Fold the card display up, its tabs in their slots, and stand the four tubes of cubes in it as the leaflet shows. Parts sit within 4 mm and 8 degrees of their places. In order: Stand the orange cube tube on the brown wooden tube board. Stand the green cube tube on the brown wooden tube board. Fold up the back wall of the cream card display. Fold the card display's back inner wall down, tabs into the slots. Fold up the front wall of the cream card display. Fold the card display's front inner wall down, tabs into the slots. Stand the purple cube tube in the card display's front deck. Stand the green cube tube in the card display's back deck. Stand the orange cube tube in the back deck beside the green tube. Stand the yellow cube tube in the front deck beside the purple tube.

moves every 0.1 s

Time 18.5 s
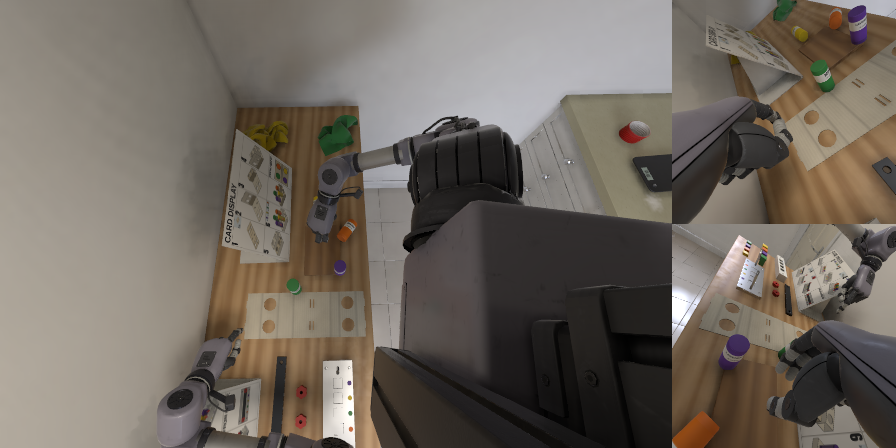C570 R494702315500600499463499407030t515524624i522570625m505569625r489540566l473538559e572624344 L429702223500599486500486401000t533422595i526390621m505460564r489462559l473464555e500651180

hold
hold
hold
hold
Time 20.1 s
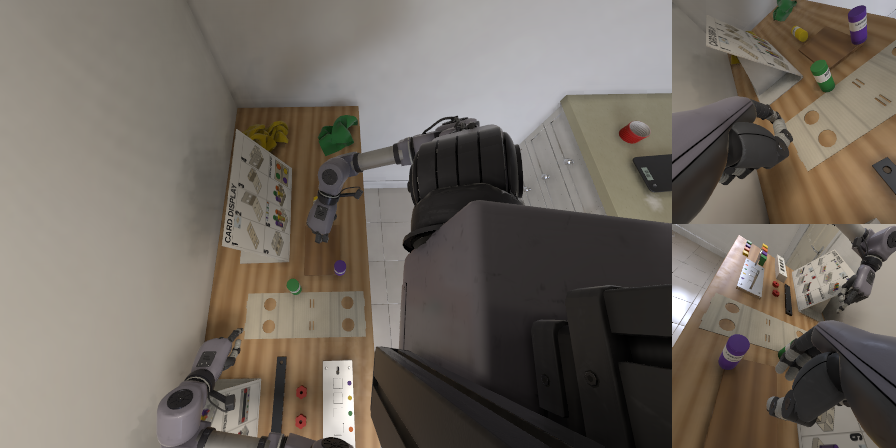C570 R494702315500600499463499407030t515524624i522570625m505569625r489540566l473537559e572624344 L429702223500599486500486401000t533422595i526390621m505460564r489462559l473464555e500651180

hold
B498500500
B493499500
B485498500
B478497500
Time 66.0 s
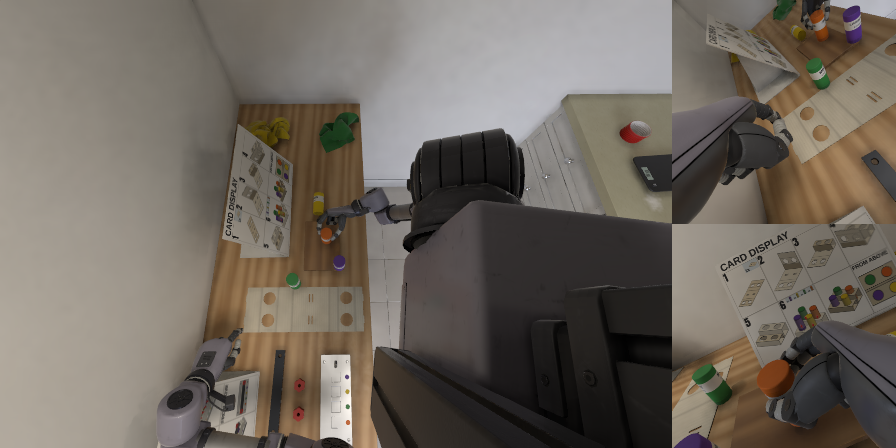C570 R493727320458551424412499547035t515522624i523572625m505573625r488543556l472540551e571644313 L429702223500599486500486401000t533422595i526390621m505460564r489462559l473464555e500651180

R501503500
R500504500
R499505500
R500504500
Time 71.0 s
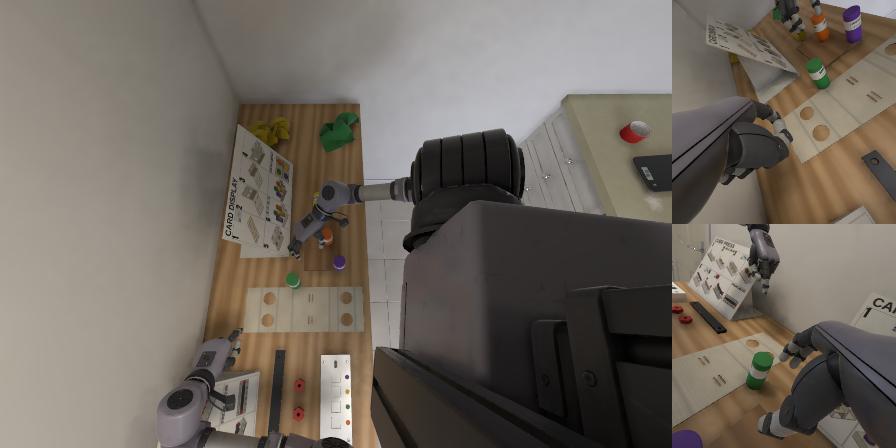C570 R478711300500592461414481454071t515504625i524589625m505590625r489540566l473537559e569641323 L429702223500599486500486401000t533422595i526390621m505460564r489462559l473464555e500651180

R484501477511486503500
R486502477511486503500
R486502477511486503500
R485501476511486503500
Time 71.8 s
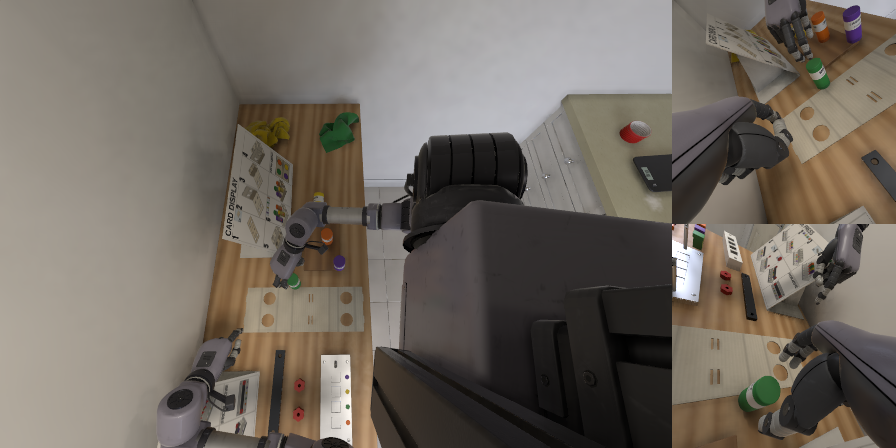C570 R465713281501600496442497418071t515504625i524589625m505590625r489540566l473537559e554651306 L429702223500599486500486401000t533422595i526390621m505460564r489462559l473464555e500651180

R494513490505494501500
R498519495
R500514499
R500504500
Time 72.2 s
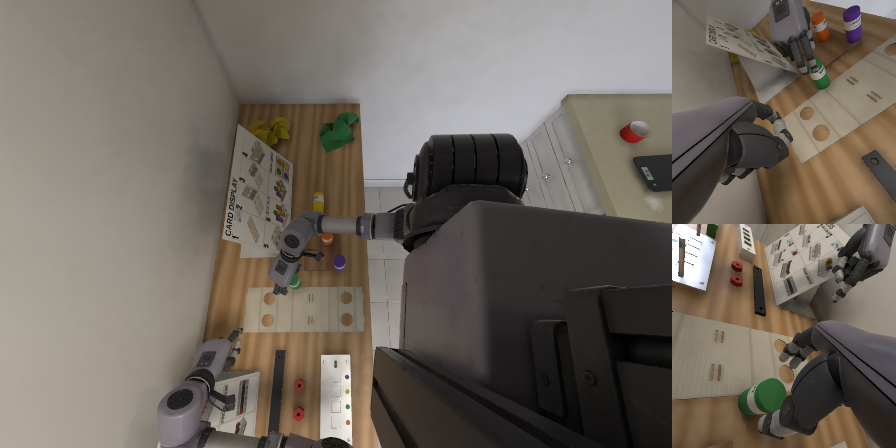C570 R464719278500600500447500415071t515504625i524589625m505590625r489540566l473537559e550652302 L429702223500599486500486401000t533422595i526390621m505460564r489462559l473464555e500651180

hold
hold
R497510500t500501500i500499500m500498500
R494519501t500502500i500498500
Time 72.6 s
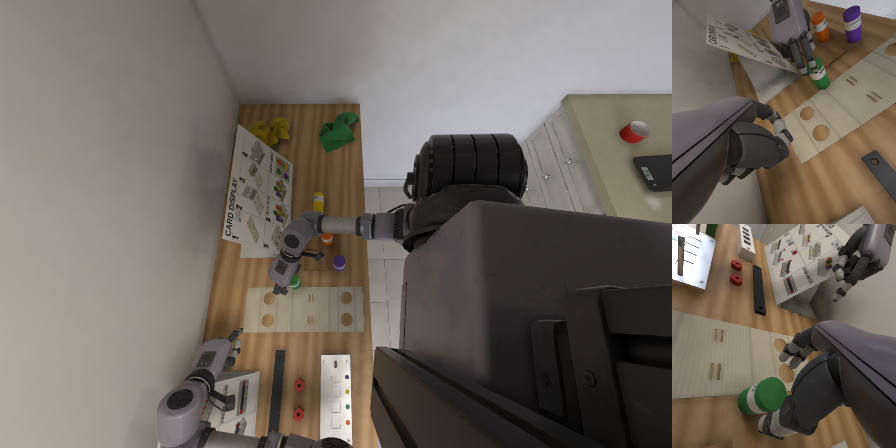C570 R463721278500600500447500415070t515504625i524589625m505590625r489540566l473537559e549653301 L429702223500599486500486401000t533422595i526390621m505460564r489462559l473464555e500651180

R495523500t500510500i500494500m500495500r500500498l500500498
R498522501t500501500i500497500m500498500r500499500l500500501
R500514500t500500499r500500501l500500501
Rt500499500m500499500r500500501l500500501
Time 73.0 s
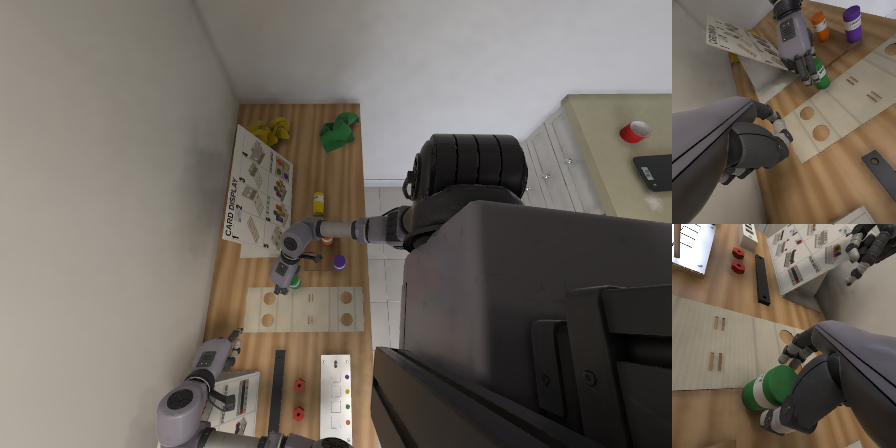C570 R462730278500600500447500415063t515508625i524585625m505586625r489540566l473537560e545653300 L429702223500599486500486401000t533422595i526390621m505460564r489462559l473464555e500651180

hold
Rt500502500i500498500
Rt500505500i499494500m500495500
Rt500508500i499491500m500492500
Rt500510500i499490500m500490500
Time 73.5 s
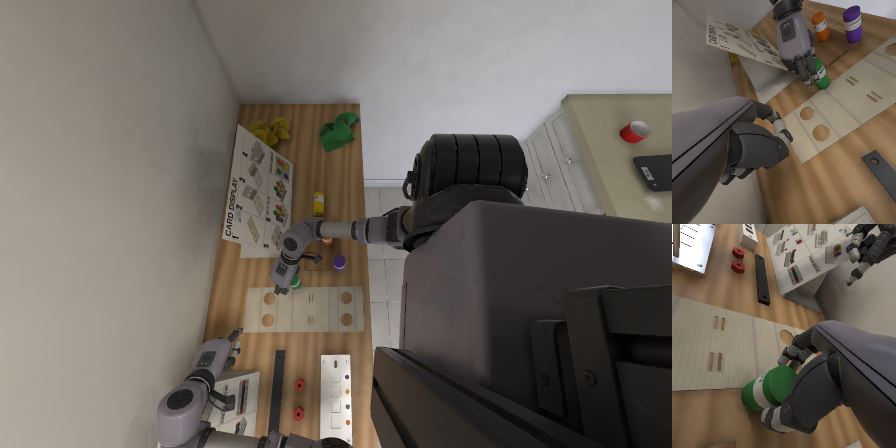C570 R462730278500600500447500415053t515513625i523580625m505581625r489540566l473537560e545653300 L429702223500599486500486401000t533422595i526390621m505460564r489462559l473464555e500651180

Rt500511500i499490500m500490500
Rt500509500i500495500m500495500
Rt500498500i500499500m500495500
Rt500503499i500497499m500499499
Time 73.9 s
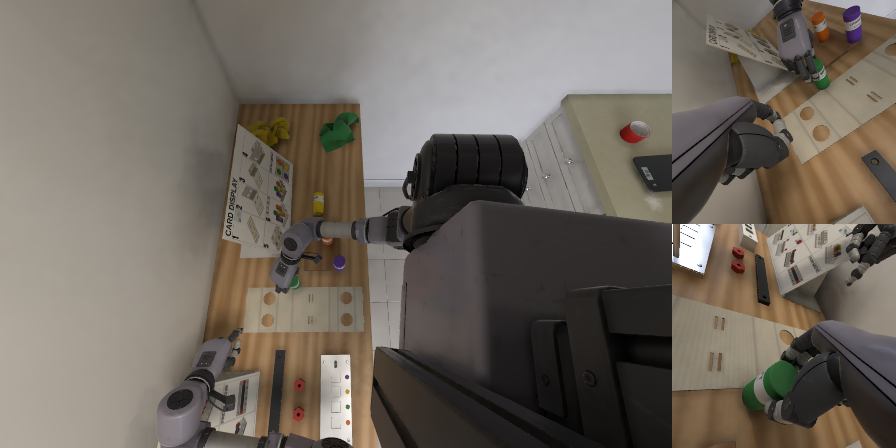C570 R462730278500600500447500415038t515519625i523573626m505572625r489540566l473537560e545653300 L429702223500599486500486401000t533422595i526390621m505460564r489462559l473464555e500651180

Rt501512497i499492498m500495498r500500497l500500498
Rt502522495i499489498m500492497
R499500500t502522495i499488498r500500497l500500497
Rt503522495i499486497m500492498r500500497
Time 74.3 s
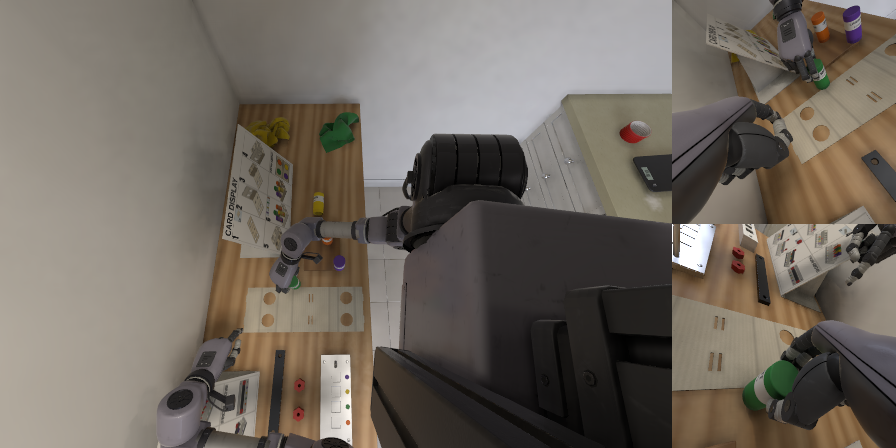C570 R462730278500600500447500415034t515522624i523573625m505569624r489540563l473537558e545653300 L429702223500599486500486401000t533422595i526390621m505460564r489462559l473464555e500651180

Ri499485497l500500498
Rt502514497i499489498m500495499r500500497l500500498
Rr500500497l500500498
R500497500l500500498
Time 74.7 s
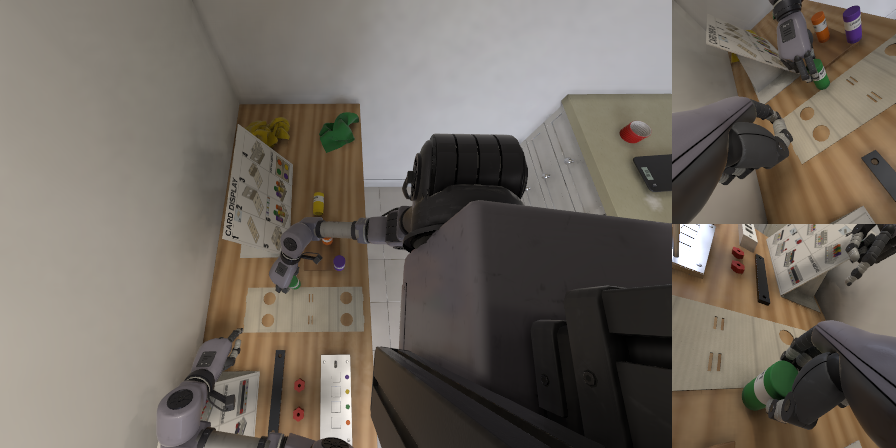C570 R462730278500600500447500415034t515522624i523572625m505568624r489540559l473538555e545653300 L429702223500599486500486401000t533422595i526390621m505460564r489462559l473464555e500651180

R500483500m500496499r500501497l500501498
R500467501
R503461503
R507465508t502516497m500495498r500502499l500501498
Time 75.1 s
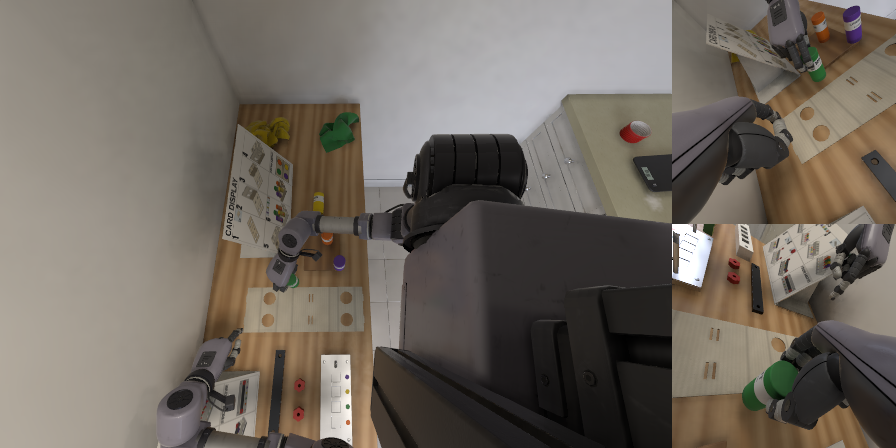C570 R462718279500600500447500415034t515522624i523573625m505569625r488541557l473538553e549652302 L429702223500599486500486401000t533422595i526390621m505460564r489462559l473464555e500651180

R515477519t503518496i499488497m500494498
R522489531t503520495i499487497m500493497
R527497540m500493498l500501499
R527501543
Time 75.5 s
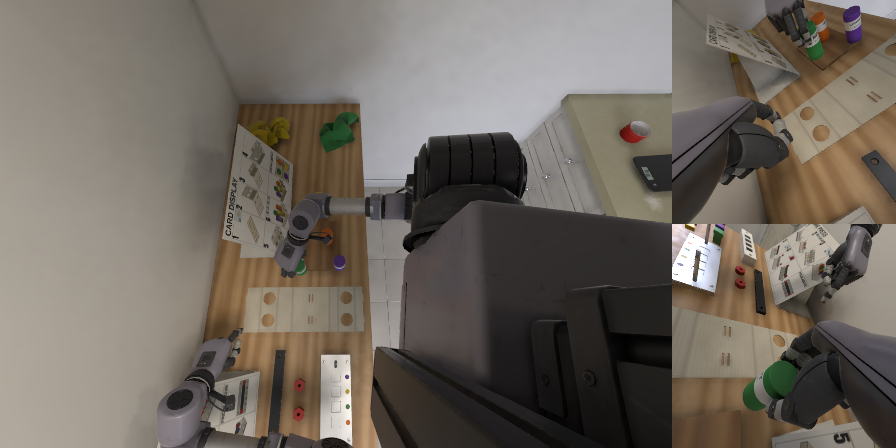C570 R471711291500600500447500415033t515522624i523572625m505568624r488543556l472539551e558647316 L429702223500599486500486401000t533422595i526390621m505460564r489462559l473464555e500651180

R522506535i499487497
R517510526
R510514515
R505518507500500500500
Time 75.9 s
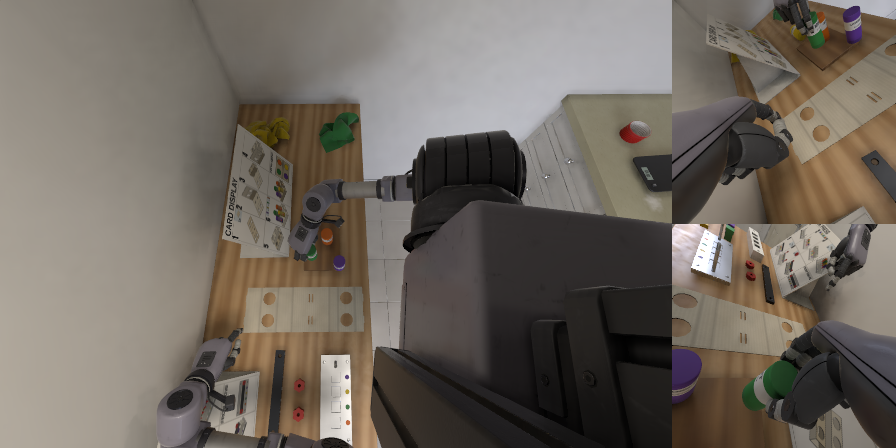C570 R479715303500600500447500415033t515522624i523572625m505568624r488543556l472540551e563642324 L429702223500599486500486401000t533422595i526390621m505460564r489462559l473464555e500651180

R502522502
R501523500t502519496m500494498
R500514500
hold
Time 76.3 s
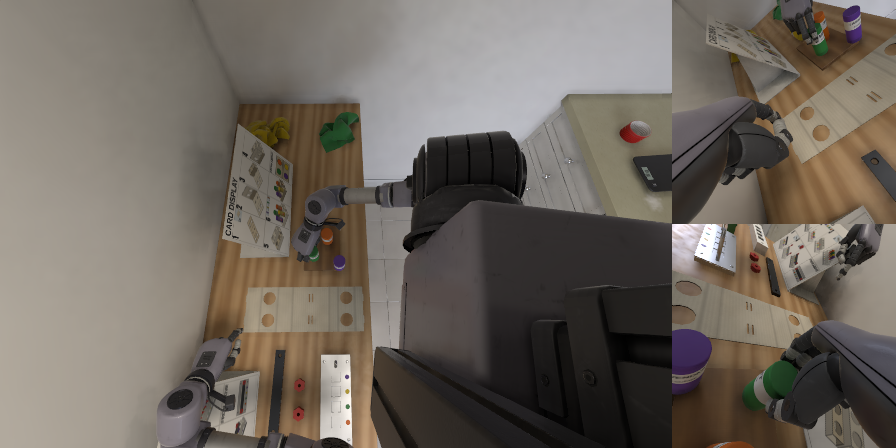C570 R479724303500600499447499415033t515522624i523572625m505568624r488543556l472540551e561644321 L429702223500599486500486401000t533422595i526390621m505460564r489462559l473464555e500651180

R500500500
Rt502517496i499488498
hold
Rt502516496m500495498
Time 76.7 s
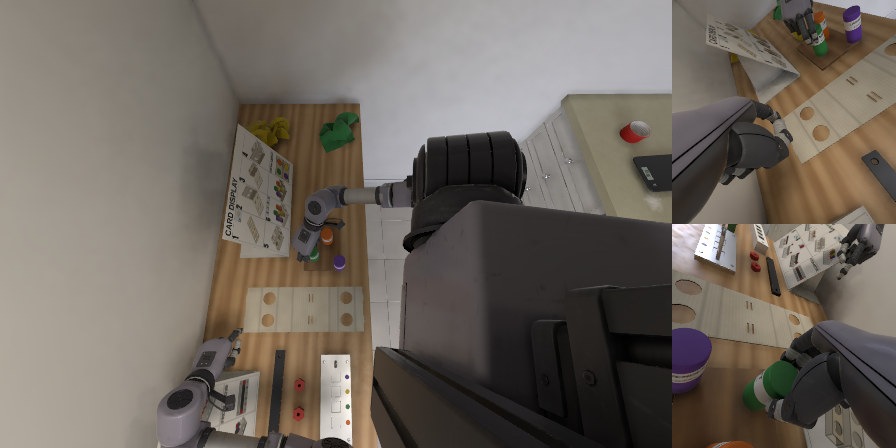C570 R479724303500600500447500415033t515522624i523572626m505568624r488543556l472540551e561644321 L429702223500599486500486401000t533422595i526390621m505460564r489462559l473464555e500651180

R500502500i499489497
R500506500t502515497m500496499
R500508500i499490498
R501506499t502518496i499489498m500495498
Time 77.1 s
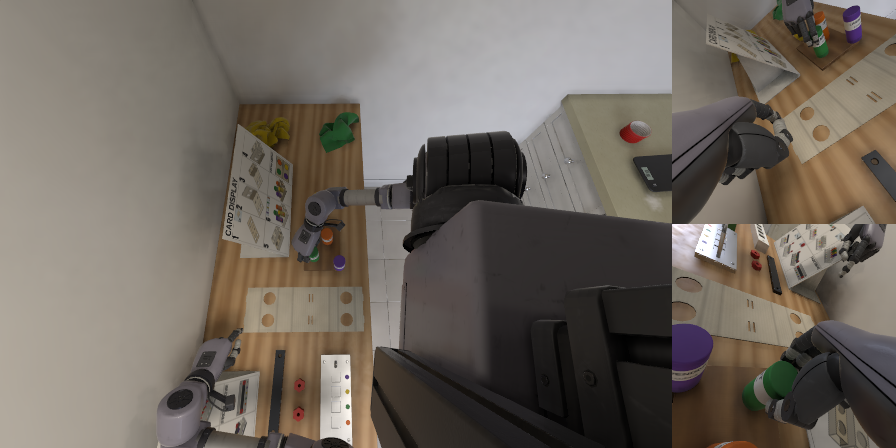C570 R479726303500600499447500415034t515521624i523572625m505568624r488543556l472540551e560645320 L429702223500599486500486401000t533422595i526390621m505460564r489462559l473464555e500651180

R501504500t502519496i499488498m500494498
hold
R500500500t502518496i499488497
Rt502516496
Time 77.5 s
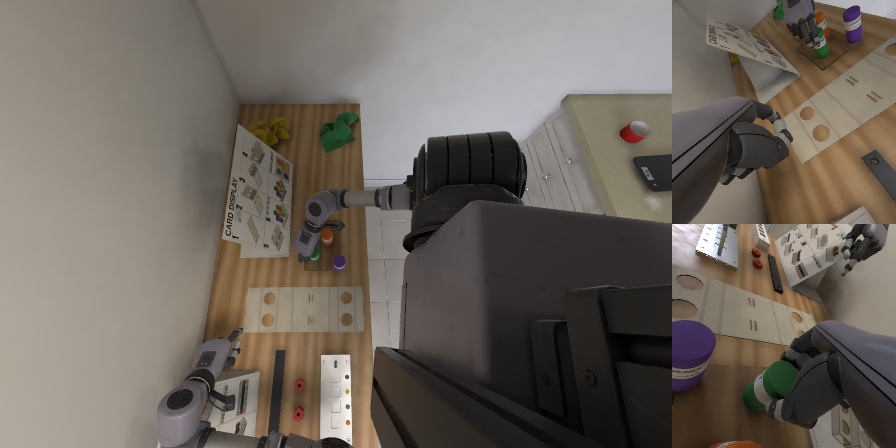C570 R480727303500600500447500415033t515522624i523572626m505568624r488543556l472540551e560645319 L429702223500599486500486401000t533422595i526390621m505460564r489462559l473464555e500651180

hold
Rt501508499i500494499m500498499
Rt500501500i500501500m500501500
Rt501500500
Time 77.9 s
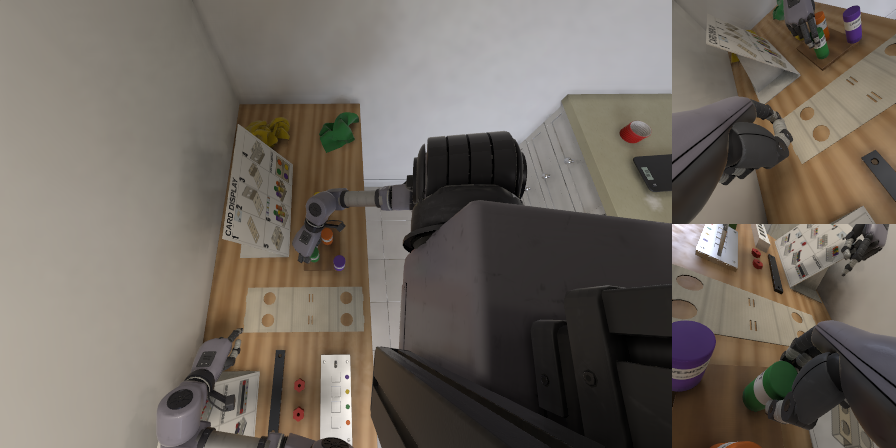C570 R480727303500600500447500415035t515520624i523573626m505569624r488543556l472540551e560645319 L429702223500599486500486401000t533422595i526390621m505460564r489462559l473464555e500651180

Rt500500499i500501500m500501500
Rt500499500i500501500m500501500
Ri500501500m500501500
Rt500496500i500505500m500505500
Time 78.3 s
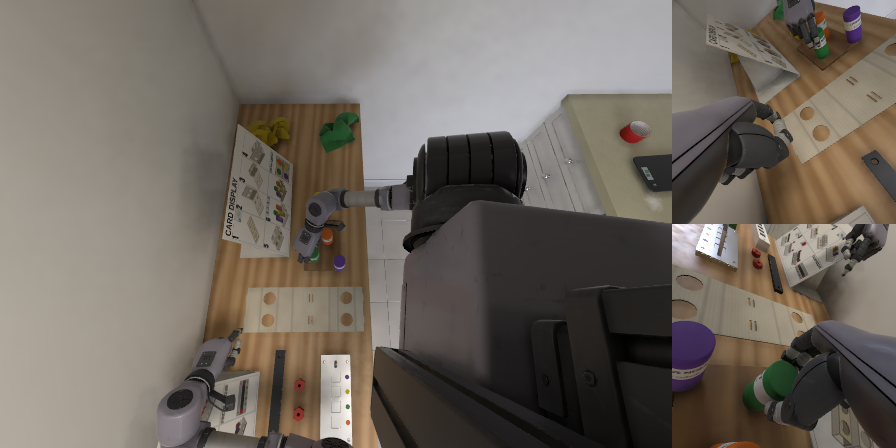C570 R480727303500600500447500415039t515519624i523575626m505570624r488543556l472540551e560645319 L429702223500599486500486401000t533422595i526390621m505460564r489462559l473464555e500651180

Rt500493500i501507500m500509501r500498505l500499504
Rt500491500i501509500m500512501r500497506l501497505
Rt500491500i501508500m500511501r500497507l501498506
Rm500507500r500499505l500499505
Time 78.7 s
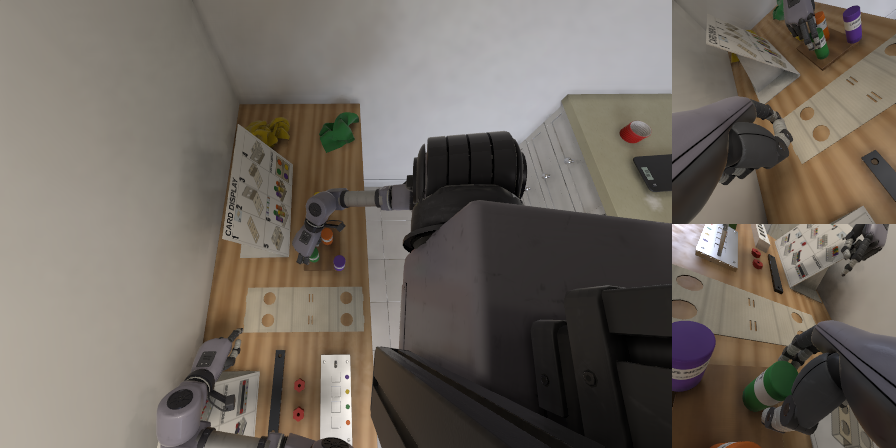C570 R480727303500600500447500415058t515510624i524584626m505583626r489540562l473537556e560645319 L429702223500599486500486401000t533422595i526390621m505460564r489462559l473464555e500651180

Rt500497500i500502500r500500504
Rl500500502
hold
hold
hold
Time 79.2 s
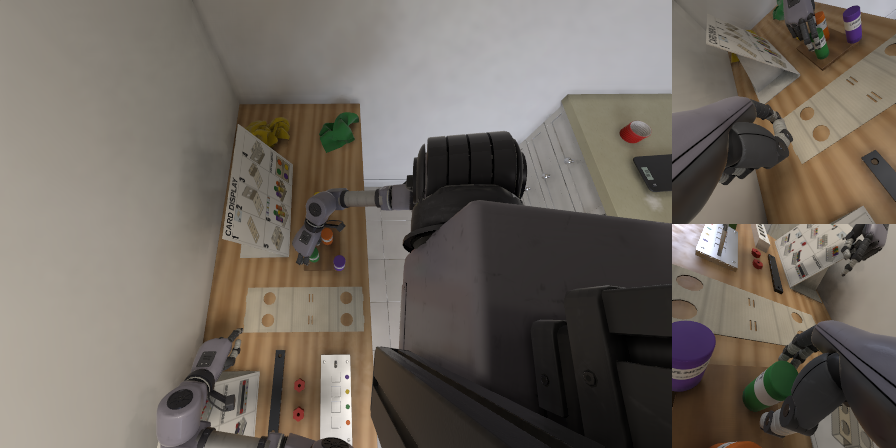C570 R480727303500600500447500415064t515507624i524586626m505586625r489540566l473537559e560645319 L429702223500599486500486401000t533422595i526390621m505460564r489462559l473464555e500651180

R499482500 L511505506
R498463499m500501500 L523510513
R500460497501501499500 L528513517500499500500
R499468487501502498500t500499500i500501500m500502500 L524512515
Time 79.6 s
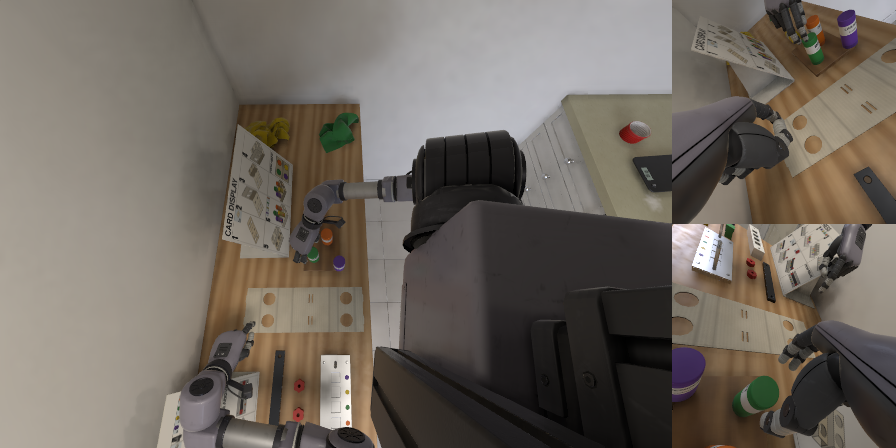C570 R479714302501600501446501416065t515507624i524586626m505587625r489540566l473537559e564642324 L438706228500599486501486401000t533422595i526390621m505460564r489462559l473464555e507652183

R495483470503505497500 L514507508
R490497456505509496500t500498500i500502500m500502500
R487502448506511495500
R487501448506511494500t500498500i500502500
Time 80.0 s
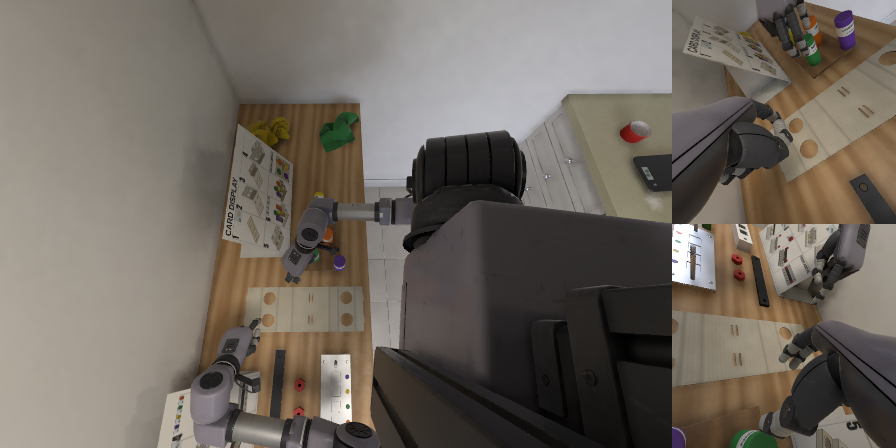C570 R475712283508599508435512425068t515505624i524588626m505589625r489540566l473537559e563648310 L440707230500599486501486401000t533422595i526390621m505460564r489462559l473464555e511653185

R488502449507511494500t500498500i500502500m500502500
R490503452506510495500
R494502469504506497500 L500500500
hold
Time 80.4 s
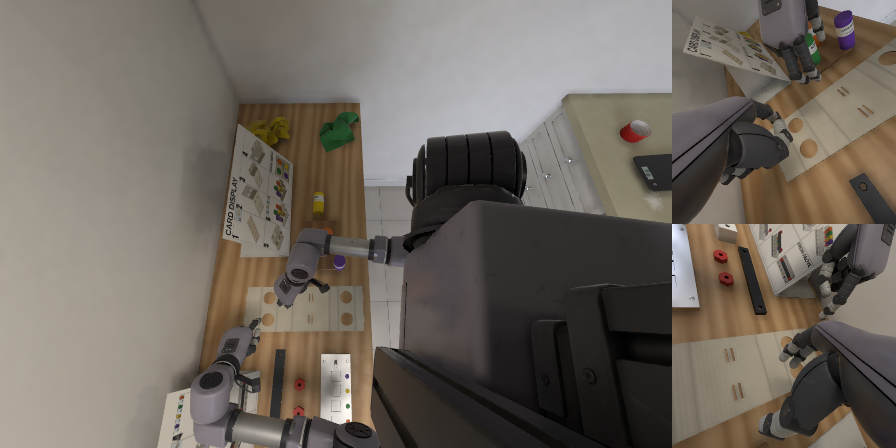C570 R472713267516598514428521434071t515504624i524590626m505590625r489540566l473537559e559652285 L440707230500599486501486401000t533422595i526390621m505460564r489462559l473464555e511653185

R500500501
hold
Ri500501500
Rt517509501i501509498m500504500r500500501
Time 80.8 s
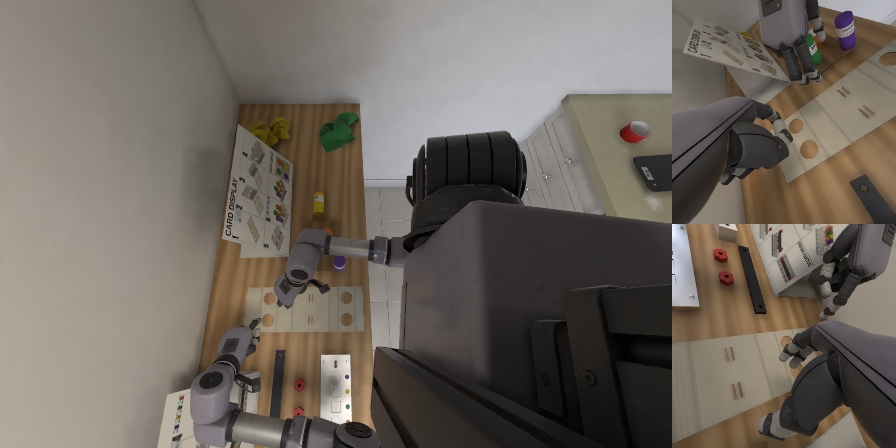C570 R472713267515598514428521434072t515504624i524591626m505590625r489540566l473537559e559652284 L440708230500599486501486401000t533422595i526390621m505460564r489462559l473464555e511653185

Rt543531495i502522494m500515500r500499516l500499506
Rt555556479i504541481m500540494r499525547l499509530
Rt536573461i505542474m500548485r494576547l491546544
Rt499570455i503527481m500538482r492597516l485576524
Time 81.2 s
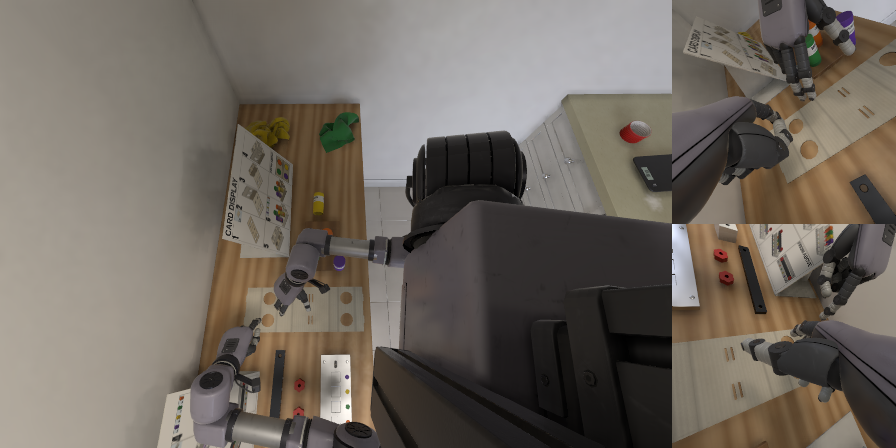C570 R472713267515598514428521434051t577571596i529636604m505637616r485589621l468563602e559652284 L440708230500599486501486401000t533422595i526390621m505460564r489462559l473464555e511653185

Rt484545471i501511490r493578482l485569497
Rt486518489i500503496m500510491r497527486l492536485
Rt492504500i500499501m500497503r499505496
Rt493494509i499490509m500449520r502478513l501497502
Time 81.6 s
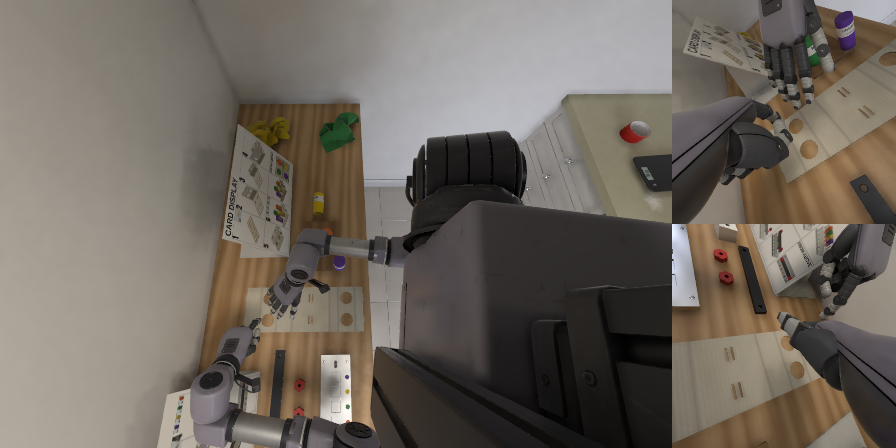C570 R472713267515598514428521434026t559601577i530639602m505645610r481637605l457617591e559652284 L440708230500599486501486401000t533422595i526390621m505460564r489462559l473464555e511653185

Rt488487515i498482514m500401500r507426511l509459514
Rt480481515i498479515m500406456r508403473l516425492
Rt481486509i498485509m500447442r505430441l514431460
Rt486490504l507464455
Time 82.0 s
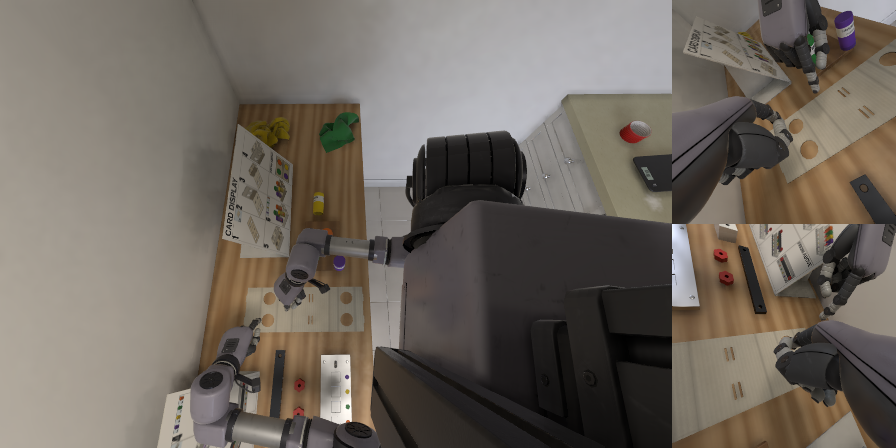C570 R472713267515598514428521434000t537582593i527612622m505540574r489537571l473537572e559652284 L440708230500599486501486401000t533422595i526390621m505460564r489462559l473464555e511653185

Rt493494502i500498500m500499489l501494472
Rm500500494r500500494
R498503500i500500499m500501495r500500498l500501496 L500501500
R491521499i500503498 L497506501
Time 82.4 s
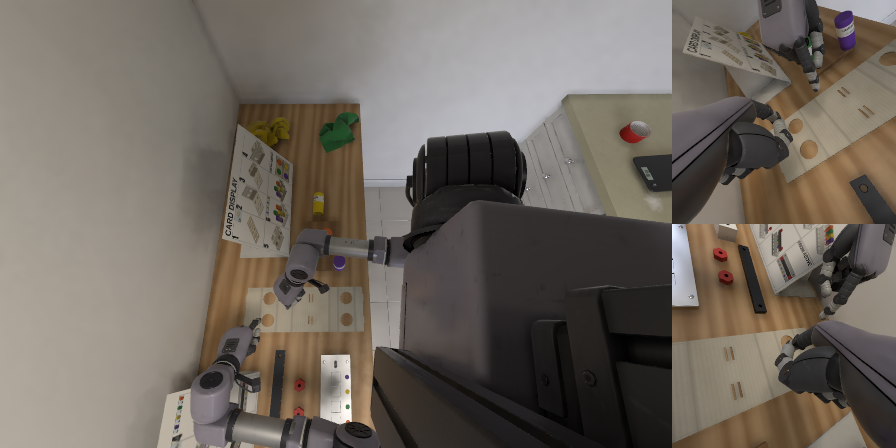C570 R471714267515598514428521434000t533578595i526607624m505540565r489537559l473536555e559652284 L440708230500599486501486401000t533422595i526390621m505460564r489462559l473464555e511653185

R483540499t500500499i500503498 L493512503
R478547500 L492514503
R478545501 L493513503
R484542501 L493514502
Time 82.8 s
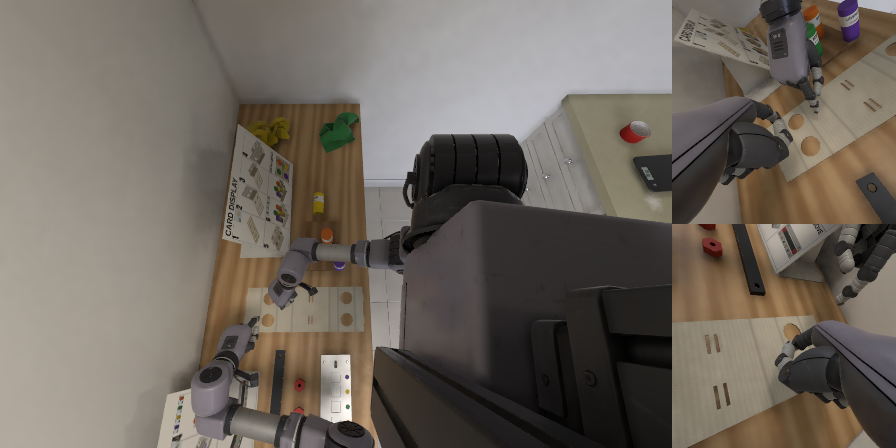C570 R462734267516598514428521434000t533578594i526606624m505540564r489538559l473536555e546654285 L437714231500599486501486401000t533422595i526390621m505460564r489462559l473464555e507652186

R492536500 L492513501
R500526501 L492513501
R505515501 L492513502
R511509501i500504498 L493513502
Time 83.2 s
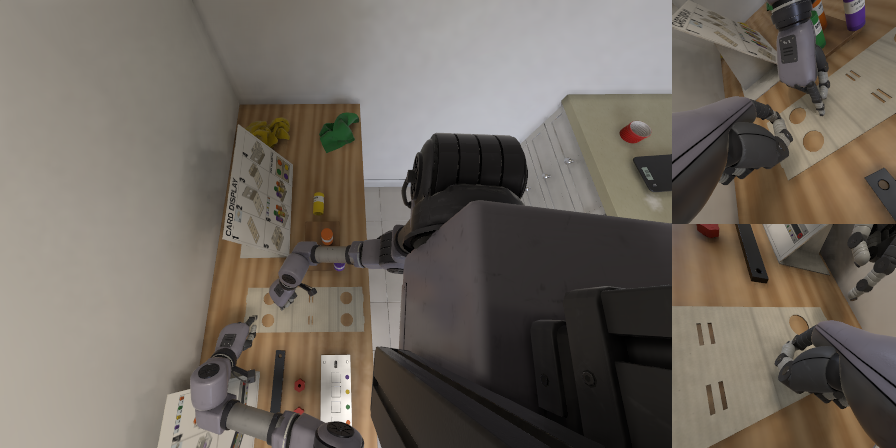C570 R462742267514598513428519433000t533578594i526607624m505540564r489538559l473536555e541654286 L433720232500599486501486401000t533422595i526390621m505460564r489462559l473464555e502651186

R518509498i500504497 L494514501
R526508495i500503497 L494513501
R534507494 L494513501
R536505494i500499498 L495513501
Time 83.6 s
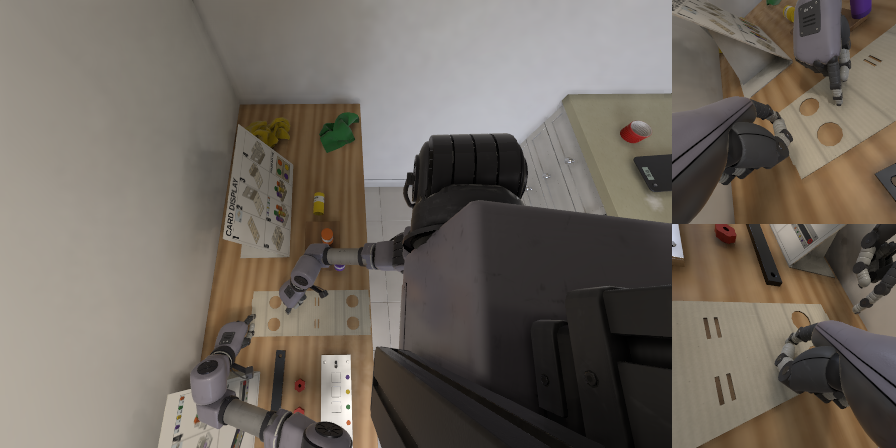C570 R471743265513598512427518434000t533578594i527618618m505540564r489538559l473536555e549654284 L430726233500599486501486401000t533422595i526390621m505460564r489462559l473464555e497649187

R536504494i500496500 L495514501
R535502493i500495500 L495517502
R532502493i499493502 L496519502
R519502495i499492503 L498524500
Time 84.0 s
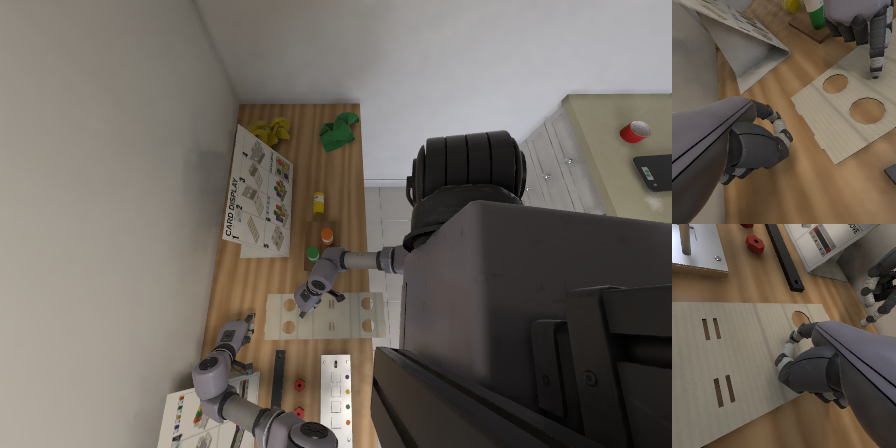C570 R483743262514598513427519434000t533578594i527616616m505540564r489538559l473536555e560652282 L428734233500599486501486401000t533422595i526390621m505460564r489462559l473464555e490647187

Ri499492503 L500528499
Ri499492504 L500518499
R502503501i499492504 L501506500
Ri499492504
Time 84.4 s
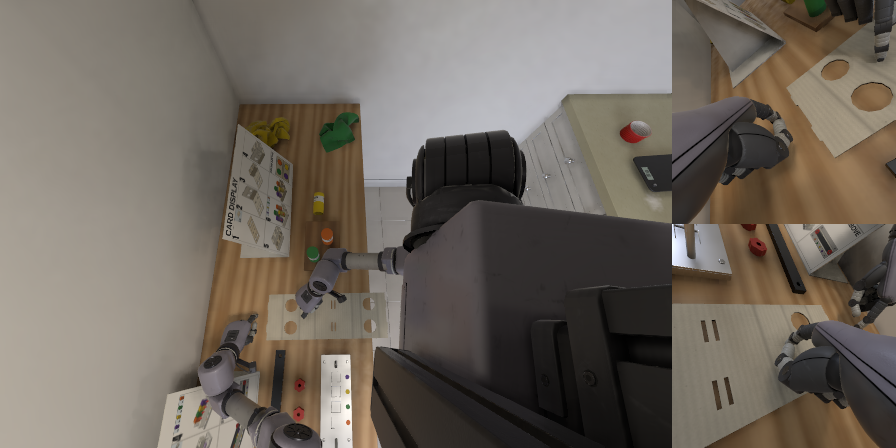C570 R483743262514598513428519434000t533578594i527614618m505540564r489538559l473536555e561651281 L428740233500599486501486401000t533422595i526390621m505460564r489462559l473464555e483643188

Ri499492504
Ri499491504 L502501501
R502505501 L507503499
R502506501 L513506497
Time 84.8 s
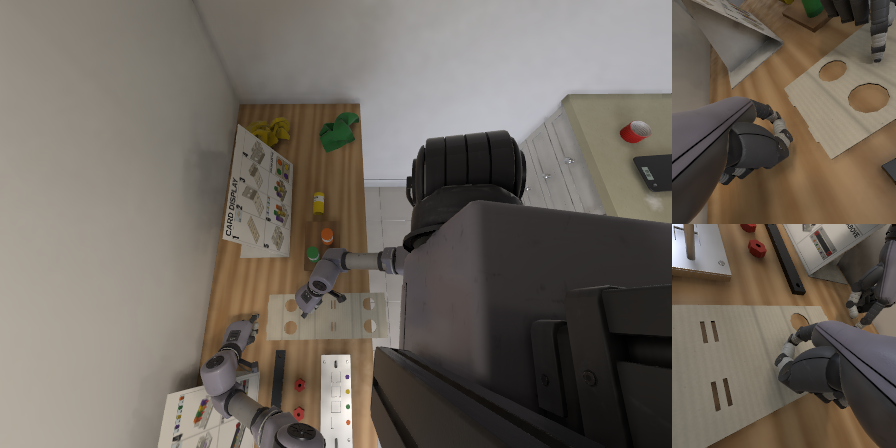C570 R483743261514598512428518433000t533578594i527612620m505540564r489538559l473536555e561651281 L430741233500599486501486401000t533422595i526390621m505460564r489462559l473464555e484644188

R502508501i499491504 L515506497500499500500
R501509502i499491504 L514505498
Ri499491504 L512503499
L509501499
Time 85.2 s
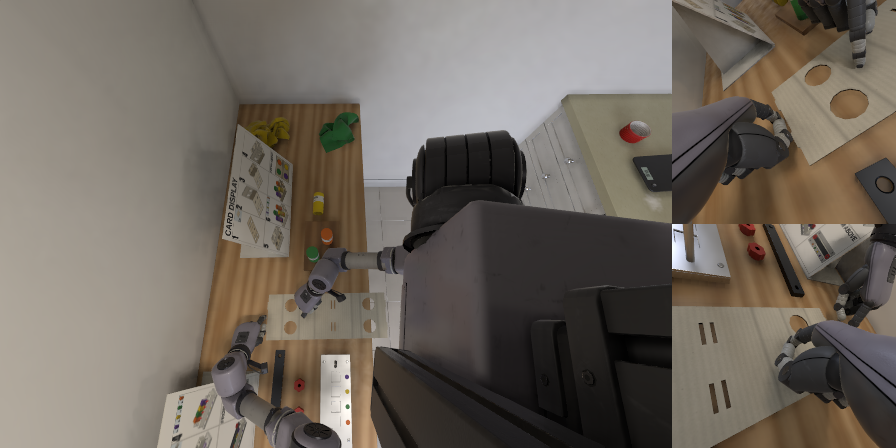C570 R483743261512599510428516433000t533578594i526609622m505540564r489538559l473536555e560651282 L436743232500599486502486401000t533422595i526390621m505460564r489462559l473464555e491647187

L505499500
hold
Ri499493502
Ri499494502
L501501500
L503502500
